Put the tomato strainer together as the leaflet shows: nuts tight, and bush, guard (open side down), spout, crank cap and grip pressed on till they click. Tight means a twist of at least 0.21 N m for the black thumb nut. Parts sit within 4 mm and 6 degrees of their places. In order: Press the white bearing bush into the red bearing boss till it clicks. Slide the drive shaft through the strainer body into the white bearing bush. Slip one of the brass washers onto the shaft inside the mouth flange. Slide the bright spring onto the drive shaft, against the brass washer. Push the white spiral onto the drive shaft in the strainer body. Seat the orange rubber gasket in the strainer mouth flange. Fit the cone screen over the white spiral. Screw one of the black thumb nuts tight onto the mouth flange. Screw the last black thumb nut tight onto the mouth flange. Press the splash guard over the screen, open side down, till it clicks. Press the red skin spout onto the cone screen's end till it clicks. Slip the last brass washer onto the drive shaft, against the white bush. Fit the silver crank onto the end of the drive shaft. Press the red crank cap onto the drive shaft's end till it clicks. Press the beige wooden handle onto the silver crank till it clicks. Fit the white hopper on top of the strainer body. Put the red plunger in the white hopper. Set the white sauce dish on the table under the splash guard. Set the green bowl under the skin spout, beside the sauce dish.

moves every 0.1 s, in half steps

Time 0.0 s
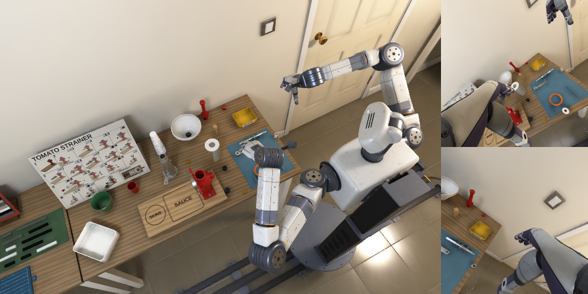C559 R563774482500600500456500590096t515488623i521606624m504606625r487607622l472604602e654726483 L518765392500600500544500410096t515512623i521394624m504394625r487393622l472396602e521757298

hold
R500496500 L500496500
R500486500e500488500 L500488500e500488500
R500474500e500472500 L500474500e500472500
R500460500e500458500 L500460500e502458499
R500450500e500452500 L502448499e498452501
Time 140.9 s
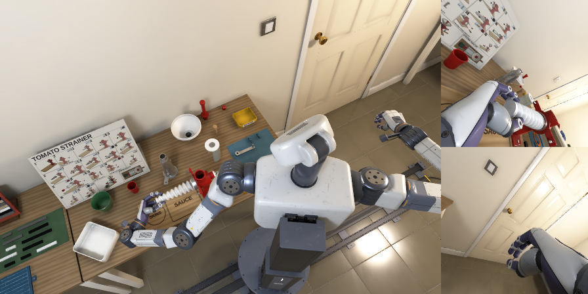C559 R659786442496593538490462592008t515535625i523559625m506559625r490540566l478539560e689731326 L406828375590496543543486411030t515476624i525432625m506430625r489457556l478458551e446795326

L504500500499500503500
hold
L503500501
hold
hold
hold
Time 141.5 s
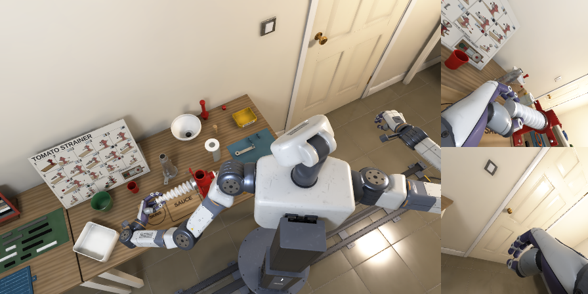C559 R659786442496593538490462592008t515535625i523559625m506559625r490540566l478539560e689731326 L407828375590497544543487411030t515476624i525432625m506430625r489457556l478458551e447795325

L504498500499500503500
L505496502497500504500
L508496503
L511498503
L514500506
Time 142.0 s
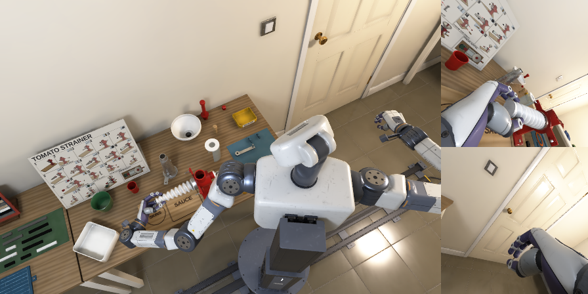C559 R659786442496593538490462592008t515535625i523559625m506559625r490540566l478539560e689731326 L407827375590499544544487411030t515476624i525432625m506430625r489457556l478458551e448796324

L518500509t501471490i497514496
L501500502
hold
Lt503471491i498513497
hold
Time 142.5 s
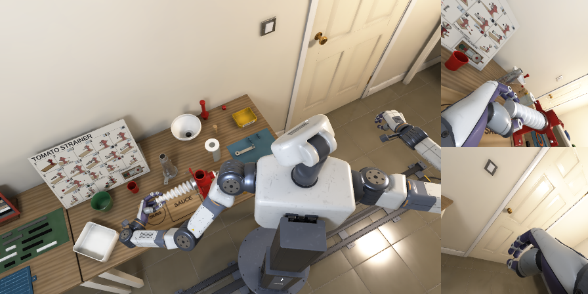C559 R660786442496593538490462592008t515535625i523559625m506559625r490540566l478539560e689731326 L407827375590499544544486411030t514476624i524432625m506430625r489457556l478458551e448795324

hold
hold
L504500498500502500500
L504498495499506503500
L505496493497506504500
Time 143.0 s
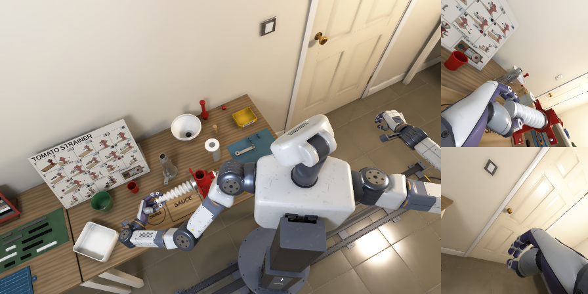C559 R659786442496593538490462592008t515535625i523559625m506559625r490540566l478539560e689731326 L407827375591500542542487410030t515476624i524432625m506430625r489457556l478458551e447795324

L504494498497506504500
L504492498
L504494498500502500500
L502498499503502496500
L502500499503502494500
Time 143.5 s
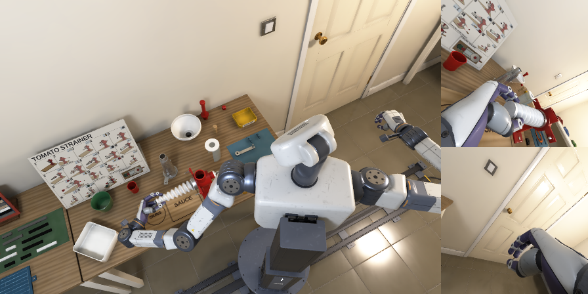C559 R659786442496593538490462592008t515535625i523559625m506559625r490540566l478539560e689731326 L407826375591499542541487410030t515477624i524432625m506430625r489457556l478458551e447795324

L502500499504502491500
L504502498503502489500
L502502499504502491500
L503500501503502494500
L503500501501500497500
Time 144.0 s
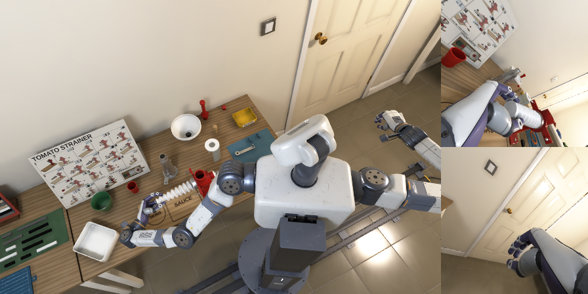C559 R659786442496593538490462592008t515535625i523559625m506559625r490540566l478539560e689731326 L407826375591492542541487410030t515477624i524433625m506431625r489457556l478458551e446795326

L500502504498498501500
L499506503497496504500m500514495
L499506503497498506500
L501504502497500506500
hold
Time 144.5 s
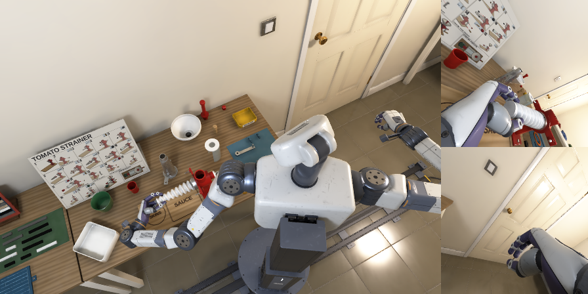C559 R659786442496593538490462592008t515535625i523559625m506559625r490540566l478539560e689731326 L407828375590496543543486411030t515477624i524433625m506430625r489457556l478458551e447796325

hold
L500502500t504470490
hold
hold
hold
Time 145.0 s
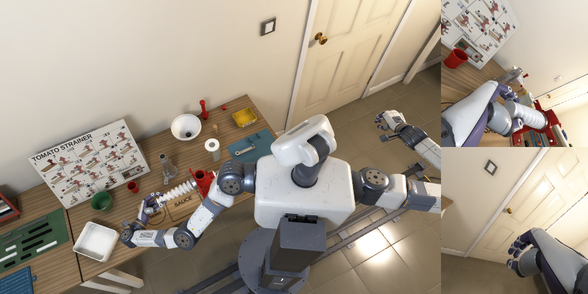C559 R659786442496593538490462592008t515535625i523559625m506559625r490540566l478539560e689731326 L407828375590496543543486411030t515477624i524432625m506430625r489457556l478458551e447796325

L501498502499500503500
L505498504
L508496503497498504500
L513496503
L513498504
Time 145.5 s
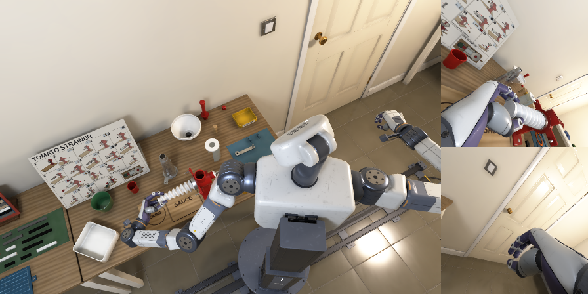C559 R659786442496593538490462592008t515535625i523559625m506559625r490540566l478539560e689731326 L409827376590499544544486411030t515477624i524432625m506430625r489457556l478458551e450796323

L513500507
L510500506
L510500506
L512500505
L514500506
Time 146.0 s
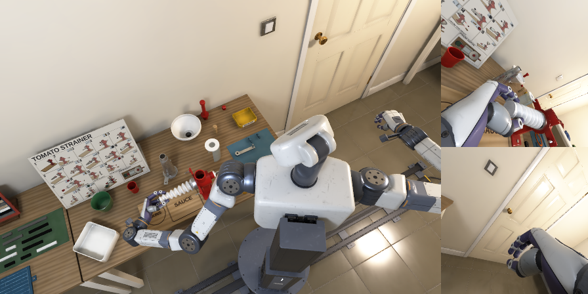C559 R659786442496593538490462592008t515535625i523559625m506559625r490540566l478539560e689731326 L411827377590499544544486411030t516477624i524432625m506430625r489457556l478458551e452798322

L500500500
hold
hold
Lt502471490
hold
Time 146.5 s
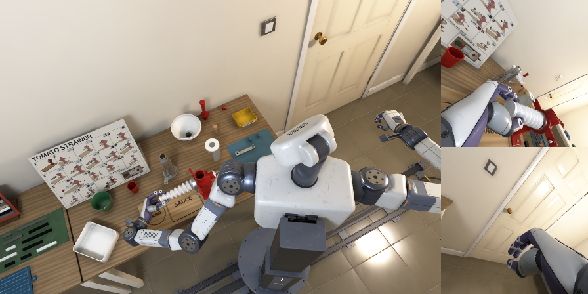C559 R659786442496593538490462592008t515535625i523559625m506559625r490540566l478539560e689731326 L411827377590499544544486411030t516476624i524432625m506430625r489457556l478458551e452798322

hold
L503500501
L505502502
L507506505502502499500
L510506506
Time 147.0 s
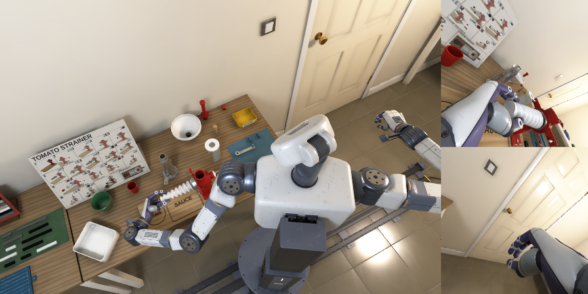C559 R659786442496593538490462592008t515535625i523559625m506559625r490540566l478539560e689731326 L412828378590498544543486411030t516476624i524432625m506430625r489457556l478458551e453798323

L510502506
L512500505
L513498507
L513500507
L512500505t501471490m500515495
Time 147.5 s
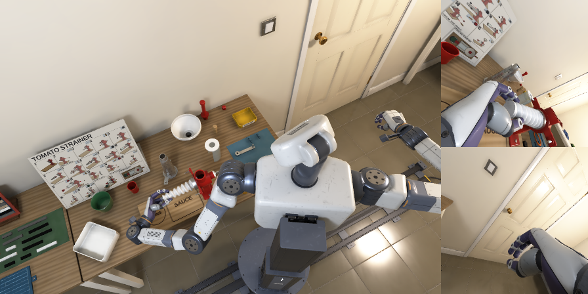C559 R659786442496593538490462592008t515535625i523559625m506559625r490540566l478539560e689731326 L414828379590498543543486411030t516476624i524432625m506430625r489457556l478458551e455799322

L511500503
L509500504
L509500504
hold
L504500503
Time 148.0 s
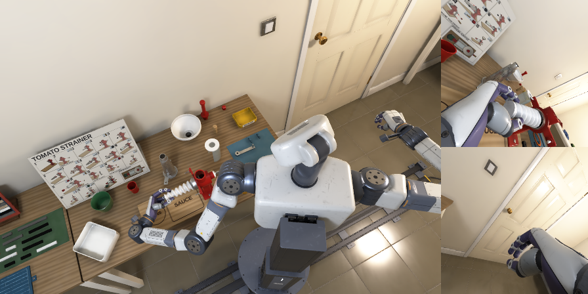C559 R659786442496593538490462592008t515535625i523559625m506559625r490540566l478539560e689731326 L416828380590498544543486411030t514476624i524432625m506430625r489457556l478458551e457800321

hold
hold
hold
hold
L503498501
L505498502
L505500502
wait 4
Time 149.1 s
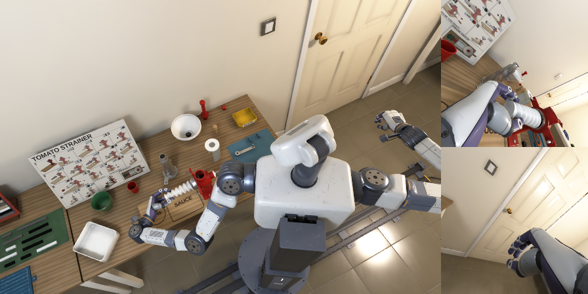C559 R659786442496593538490462592008t515535625i523559625m506559625r490540566l478539560e689731326 L416828380590498544543486411030t514476624i524432625m506430625r489457556l478458551e458800321

L503500501t501485496i499507498m500508497
L501500502t499500500i500501500m500501500
Lt500502500i500498500m500498500
L497498499t500503500i500495500m500496500
L476494488499500503500t501509500i500489500m500489500r500501502l500501501
L454482481500498504500t501514500i500484500m500485500r500502506l501502505
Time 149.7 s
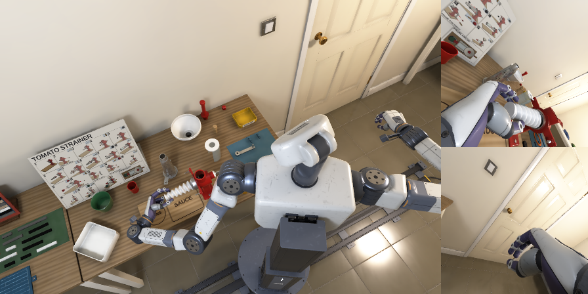C559 R660786442496593538490462592008t515535625i523559625m506559625r490540566l478539560e689731326 L414827379590499544543487411046t514484624i524424625m505422626r490458557l478458551e456800322

L459448494500496513500t501510500i500489500m501491500r500501504l500501503
L483414515503494523500l501501505
L514390536503494532500r500501505l500500503
L534380548504494534500
L549374560503494537500r500501505l500500502
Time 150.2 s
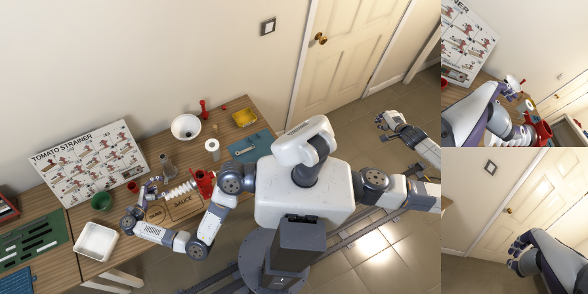C559 R660786442496593538490462592008t515535625i523559625m506559625r490540566l478539560e689731326 L413805386586518548549499413061t515491624i524416625m506415626r490460565l478460557e459798316

L557372572505498540500
L567386587502504544500
L572408600500512543500
L580444616496524545500l501501501
L583478626493534544500
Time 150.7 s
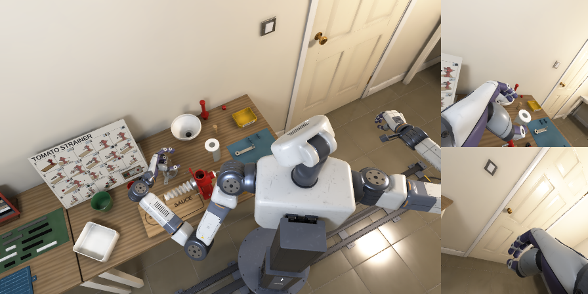C559 R660786442496593538490462592008t515535625i523559625m506559625r490540566l478539560e689731326 L431784409578550538536515408061t515492624i524416625m506415626r490460566l478460559e458797316

L582508633492538545500
L580522637494538546500
L579524635500534547500
L579516635508526550500
L573502629517518554500
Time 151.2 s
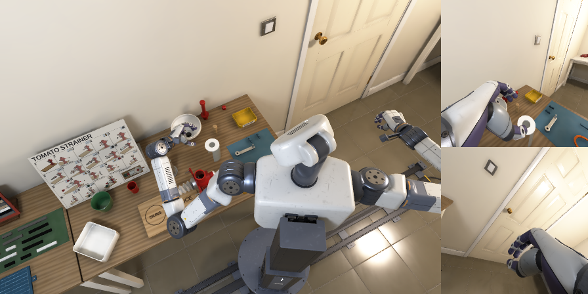C559 R659786442496593537490462592008t515535625i523559625m506559625r490540566l478539560e689731326 L450789441560578518501522402061t515491624i524416625m506415626r490460566l479461559e440794335

L567494621524512555500
L554488600528508553500
L542486582528508551500
L532488558524510555500
L523492535519510555500
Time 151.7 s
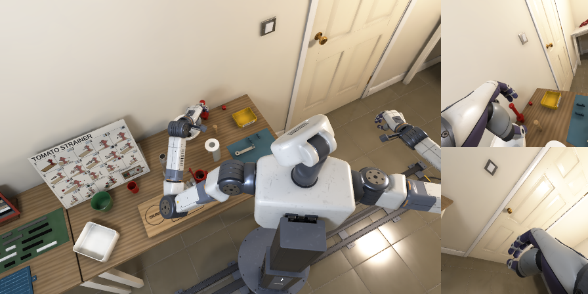C559 R659786442496593537490462592008t515535625i523559625m506559625r490540566l478539560e689731326 L460787462522592532478537410061t515491624i524416625m506415626r490460566l479461559e432790352

L513496516511508539500
hold
L498502501502500504500
L498502501
hold
